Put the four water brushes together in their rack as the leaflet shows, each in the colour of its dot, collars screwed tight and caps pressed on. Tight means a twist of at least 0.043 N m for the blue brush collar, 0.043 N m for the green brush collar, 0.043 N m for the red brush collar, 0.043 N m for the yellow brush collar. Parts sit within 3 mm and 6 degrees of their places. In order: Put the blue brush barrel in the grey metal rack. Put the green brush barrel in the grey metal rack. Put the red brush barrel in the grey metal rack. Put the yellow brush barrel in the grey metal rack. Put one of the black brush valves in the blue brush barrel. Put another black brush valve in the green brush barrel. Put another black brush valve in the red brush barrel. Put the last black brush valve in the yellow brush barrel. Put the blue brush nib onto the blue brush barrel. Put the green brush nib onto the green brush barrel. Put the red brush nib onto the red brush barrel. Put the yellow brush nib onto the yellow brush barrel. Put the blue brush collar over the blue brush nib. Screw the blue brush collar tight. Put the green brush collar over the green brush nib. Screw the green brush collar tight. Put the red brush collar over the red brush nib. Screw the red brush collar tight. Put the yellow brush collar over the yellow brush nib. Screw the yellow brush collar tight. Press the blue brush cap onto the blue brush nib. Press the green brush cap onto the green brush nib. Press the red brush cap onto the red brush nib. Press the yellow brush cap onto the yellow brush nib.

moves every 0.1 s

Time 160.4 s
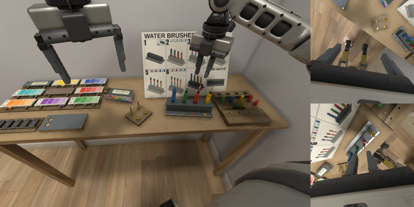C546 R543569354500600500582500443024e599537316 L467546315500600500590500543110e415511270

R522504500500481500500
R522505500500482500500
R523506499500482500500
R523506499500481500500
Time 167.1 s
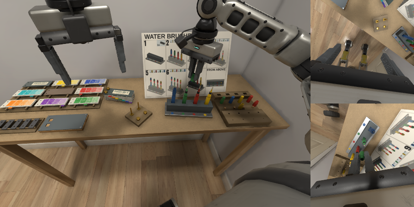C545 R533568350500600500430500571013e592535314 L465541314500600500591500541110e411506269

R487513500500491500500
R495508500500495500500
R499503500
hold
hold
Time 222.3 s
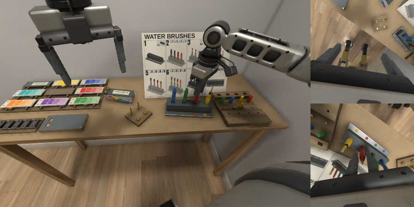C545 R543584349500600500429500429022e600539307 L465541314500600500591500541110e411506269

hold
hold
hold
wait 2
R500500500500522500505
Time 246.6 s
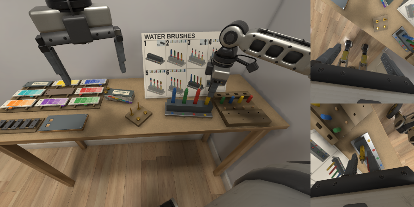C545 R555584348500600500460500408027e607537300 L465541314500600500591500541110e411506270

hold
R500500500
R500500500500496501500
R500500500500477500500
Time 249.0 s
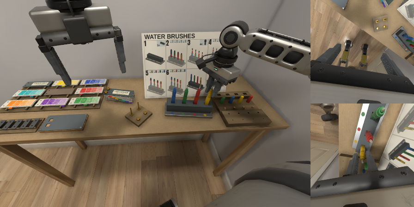C545 R555584348500600500445500583022e607537299 L465541314500600500591500541110e411506270

R500500500500443500500
R500500500500444500500
R500500500500444500500
R500500500500444500500
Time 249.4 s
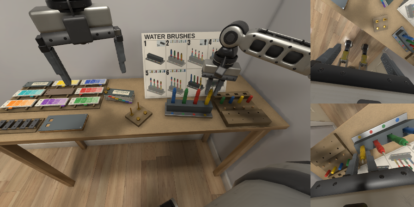C545 R555584348500600500401500515022e607537299 L465541314500600500591500541110e411506269

R500500500500444500500
R500500500500444500500
R500500500500448500500
R500500500500467500500
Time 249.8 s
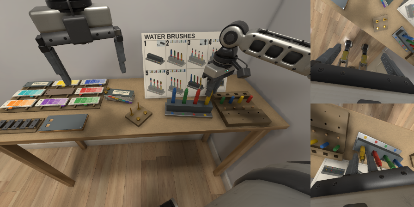C545 R555584348500600500419500442022e607537300 L465541314500600500591500541110e411506269

R500500500500488500500
R500500500500498500500
R500500500500500500478
hold
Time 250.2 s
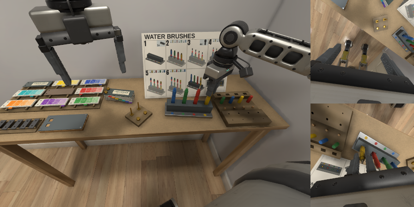C545 R555584348500600500422500438014e607537300 L465541314500600500591500541110e411506269

hold
hold
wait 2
R500500500500523500500
R500500500500546500500e501498499
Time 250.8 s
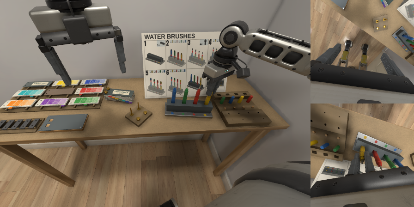C545 R555584348500600500410500457013e607537300 L465541314500600500591500541110e411506269

R500500500500555500500
R500500500500556500500
R500501500500557500500
R500500500500556500500
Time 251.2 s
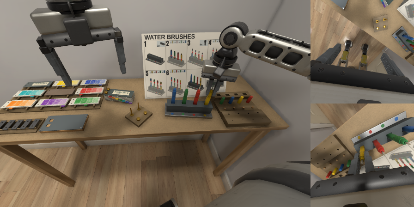C545 R554585348499600500408500538013e607538299 L465542314500600500591500541110e411506270

R501500501500556499500
R501500501500556499500
R501500500500556499500
R501500500500556500500
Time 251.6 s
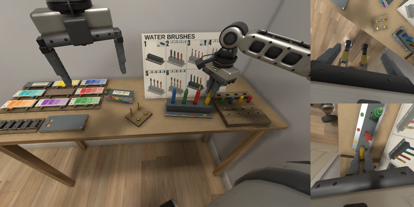C545 R554585348500600500466500594013e607538299 L465542314500600500591500541110e411506270

R501500500500557500500e501496500
R501500500500557499500
R500500500500556499500
R500500500500556500500
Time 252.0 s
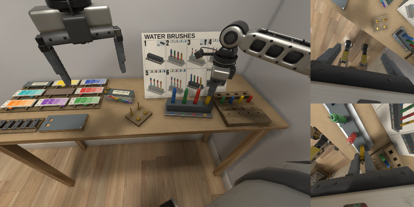C545 R555584348500600500547500588013e607537299 L465541314500600500591500541110e411506269

R500500500500556500500
R500500500500556500500
R500501500500556500500
R500501500500556500500
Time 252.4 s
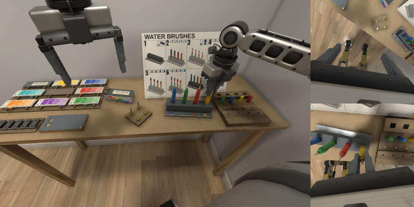C545 R555584348500600500597500525013e607537300 L465541314500600500591500541110e411506270

R500500500500556500500
R500500500500556500500
R500500500500556500500
R500500500500556500500
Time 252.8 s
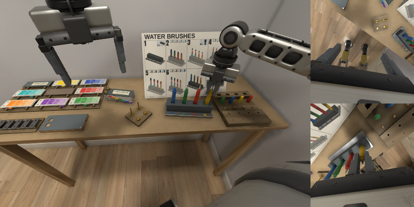C545 R554584348500600500584500446013e607538300 L465541314500600500591500541110e411506269

R500500500500557500500
R500500500500557500500e500498500
R501500500500556499500
R501500500500556499500
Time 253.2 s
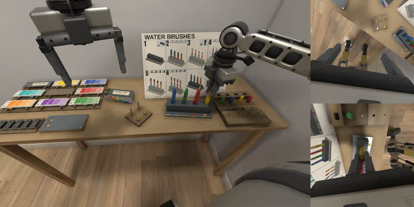C545 R554585348500600500516500401013e607538299 L465542314500600500591500541110e411506270

R500501500500556500500
R500501500500552500514
R500500500500533500509
R500500500500512500500
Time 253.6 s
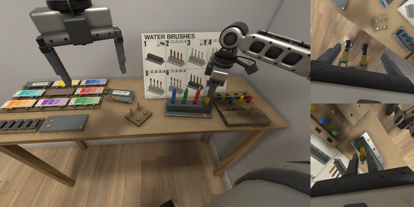C545 R554585348500600500457500410022e607538299 L465542314500600500591500541110e411506270

R500500500500502500500
R500500500500496500500
R500500500500477500500
R500500500500456500500
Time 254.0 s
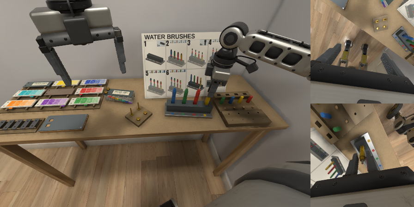C545 R554585348500600500478500402022e607538299 L465542314500600500591500541110e411506270

R500500500500446500500
R500500500500444500500
R500500500500444500500e501496500
R500500500500444500500
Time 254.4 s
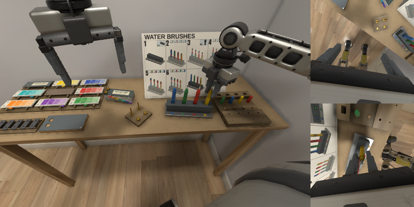C545 R555585348500600500557500418022e607538299 L465542314500600500591500541110e411506269

R500499500500444500500
R500500499500443500500
R500500500500443500500
R500500500500444500500
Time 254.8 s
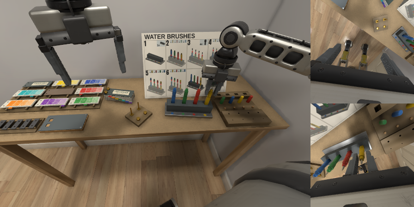C545 R555585348500600500599500487022e607537299 L465541314500600500591500541110e411506270

R500500500500444500500
R500500500500444500500
R500500500500444500500
R500500500500444500500
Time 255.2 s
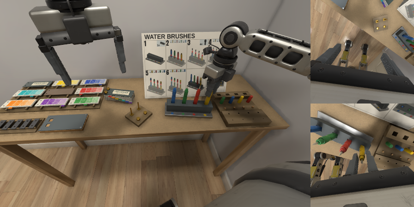C545 R555585348500600500576500565022e607537299 L465541314500600500591500541110e411506270

R500500500500444500500
R500500500500444500500
R500500500501444500500
R500500500501444500500
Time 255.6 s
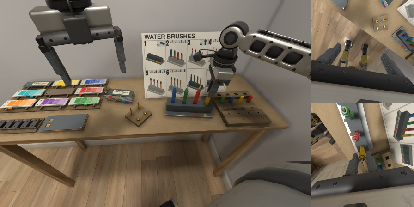C545 R555585348500600500504500600022e607538299 L465541314500600500591500541110e411506269

R500500500500444500500e501496500
R500500500500444500500
R500500500500444500500
R500501500500443500500
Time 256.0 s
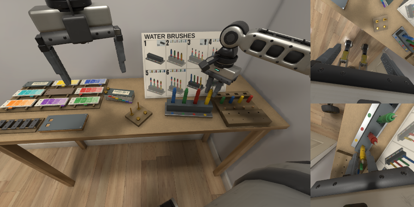C545 R555584348500600500429500570022e607536299 L465541314500600500591500541110e411506269

R500500500500443500500
R500500500500444500500
R500500500500444500500
R500500500500444500500
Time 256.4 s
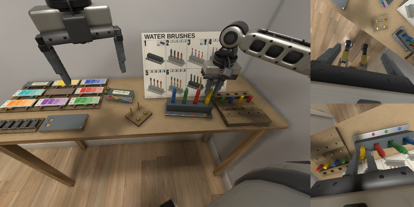C545 R555584348500600500400500494022e607537299 L465541314500600500591500541110e411506269

R500500500501444500500
R500500500501448500500
R500500500500467500500
hold
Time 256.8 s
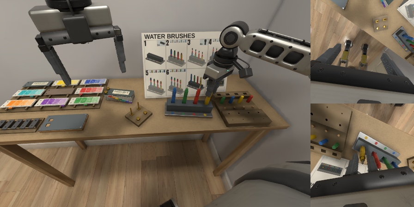C545 R555584348500600500421500438022e607537299 L465541314500600500591500541110e411506269

R500500500500498500500
R500500500500500500478
hold
hold
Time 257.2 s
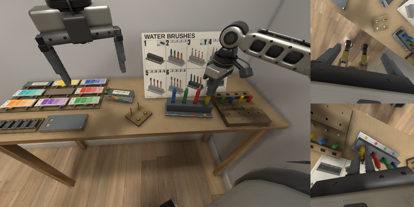C545 R555584348500600500421500438014e607537299 L465541314500600500591500541110e411506269

hold
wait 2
R500500500500523500505
R500500500500546500500
R500500500500555500500
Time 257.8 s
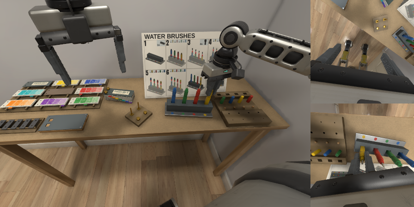C545 R554584348500600500403500477014e607537299 L465541314500600500591500541110e411506269

R500500500500555500500
R500500500500556500500e500498500
R500500500500556500500
R501500500500556500500
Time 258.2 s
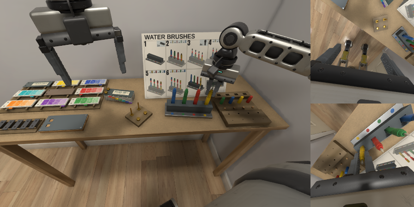C545 R554585348500600500417500556014e607537299 L465542314500600500591500541110e411506270

R501500500500556500500
R500500500500556499500
R500500500500556499500
R501500500500556500500
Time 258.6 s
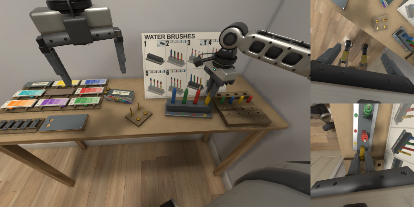C545 R554585348500600500485500599014e607538299 L465542314500600500591500541110e411506269

R501500500500556500500
R501500500499556500500
R500500500499556500500e500497501
R500500500500556500500
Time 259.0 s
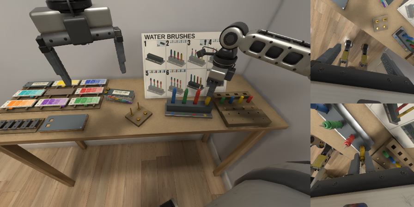C545 R554585348500600500563500578014e607537299 L465542314500600500591500541110e411506269

R500500500500556500500
R501501500499556500500
R500501500499556500500
R500500500500556499500
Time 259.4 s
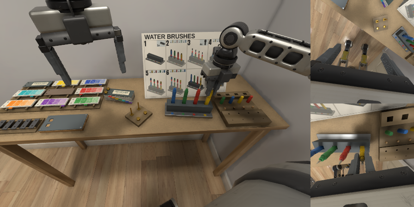C545 R554585348500600500600500506014e607537299 L465541314500600500591500541110e411506269

R500500499500556499500
R500500499500556500500
R501500500500556500500
R500500500500556500500
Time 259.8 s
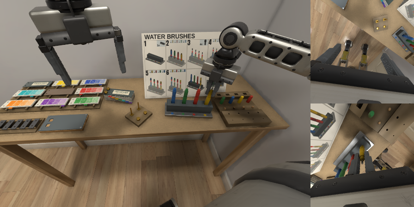C545 R554585348500600500572500431013e607538299 L465542314500600500591500541110e411506269

R500500500500556500500
R501500500500556500500
R501500500500553500500
R501500500500534500505
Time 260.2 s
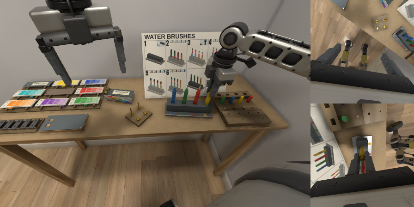C545 R555585348500600500503500400014e607538299 L465542314500600500591500541110e411506269

R500500499500513500500
R500500499500502500505
hold
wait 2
R500500500499500500514
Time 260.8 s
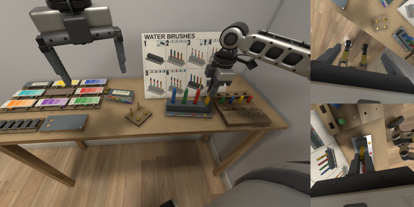C545 R555585348500600501499501400013e607538299 L465542314500600500591500541110e411506269

R500500500499500500511
hold
hold
R500497500
